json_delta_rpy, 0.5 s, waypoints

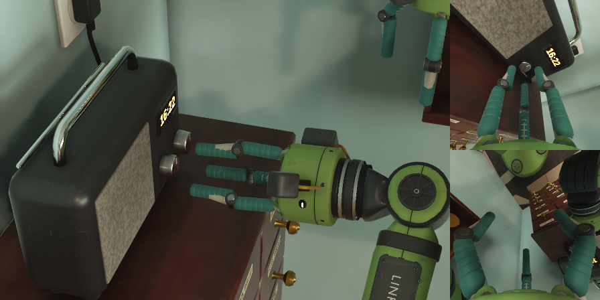R 246 -147 1265, 0 0 -100, 0 100 0, 102. L 463 -28 1175, 99 -5 -11, 10 -16 98, 39. Camera 259 592 1696, 23 -76 -60, -96 -28 0

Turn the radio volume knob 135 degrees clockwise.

{"right": {"position": {"x": 0.1, "y": 0.2, "z": 0.0}}, "left": {"position": {"x": 39.0, "y": -1.7, "z": -4.4}, "rotation": {"roll": 0.0, "pitch": -0.2, "yaw": 0.2}}}
